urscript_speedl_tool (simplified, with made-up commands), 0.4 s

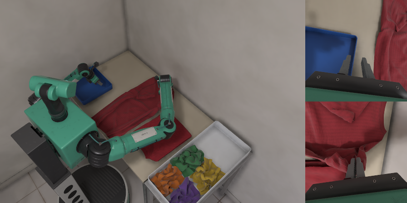R 97 1418 1157, 8 98 16, 60 -18 78, 3. L -399 1393 1266, 33 90 27, 64 0 -77, 30. Base. Camera 1543, 0 79 61, 100 0 0

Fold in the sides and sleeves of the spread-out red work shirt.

right: speedl(in_tool([-0.143, -0.022, 0.017, -0.01, -0.14, -0.21]), a=5)
right: rq_move(254)
left: speedl(in_tool([0.000, 0.001, 0.000, 0.00, 0.00, 0.00]), a=5)
left: rq_move(185)
set_base([0.000, 0.000, 0.000])
